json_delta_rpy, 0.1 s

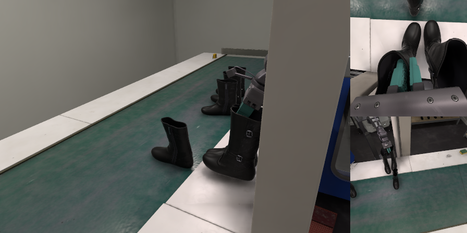R 645 -83 249, 46 -6 -89, -19 -98 -4, 8. Base. Camera 749 682 596, 14 -90 -42, -99 -12 -6

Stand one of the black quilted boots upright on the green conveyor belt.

{"arm": {"grip": 0.00}}
